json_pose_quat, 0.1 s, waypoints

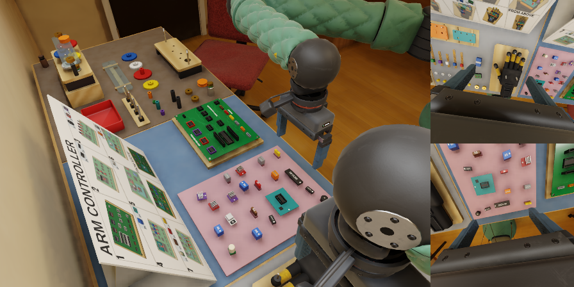R 611 -149 118, 0 0 -100, 6 -100 0, 110. L 805 148 233, 0 0 -100, 0 -100 0, 110. Camera 975 213 628, -29 -65 -71, -89 46 -6
{"right": {"position": [0.611, -0.149, 0.118], "rotation": [0.000, 1.000, 0.028, 0.000], "gripper": 0.110}, "left": {"position": [0.805, 0.148, 0.233], "rotation": [0.001, -1.000, 0.000, 0.001], "gripper": 0.110}}

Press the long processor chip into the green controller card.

{"right": {"position": [0.611, -0.149, 0.098], "rotation": [-0.001, 1.000, 0.027, 0.000], "gripper": 0.066}, "left": {"position": [0.805, 0.147, 0.233], "rotation": [0.001, -1.000, 0.000, 0.000]}}
